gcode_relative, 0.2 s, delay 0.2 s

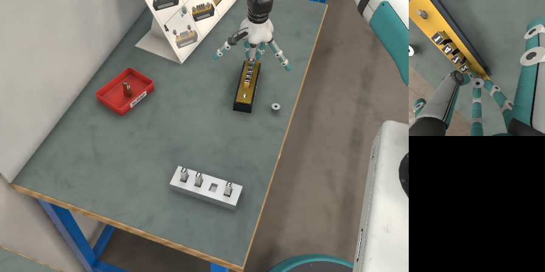R 502 -511 923, 0 0 -100, 13 -99 0, 22, tips 0 -17 149, 112 -36 130, 14 15 149, -12 16 149, -113 -37 129. Base. Camera 305 443 1783, 21 -57 -80, -94 -35 0

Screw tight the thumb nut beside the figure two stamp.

G91 G1 X0.3 Y-0.3 Z0.0 A-0.4 B-0.1 C-22.8 S6.7
M100 (thumb) 0.0 4.7 -3.0
